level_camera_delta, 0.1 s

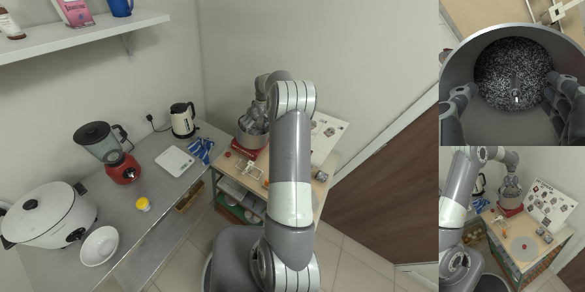R 210 656 696, -1 100 0, -92 -1 -39, 119, tips 0 -73 177, 30 69 178, 0 70 178, -30 69 178. Base. Camera 1745, 0 76 64, 100 0 0

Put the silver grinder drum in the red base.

R501488500500500500498t500499500i500500500m500499500r500500500 B500500500
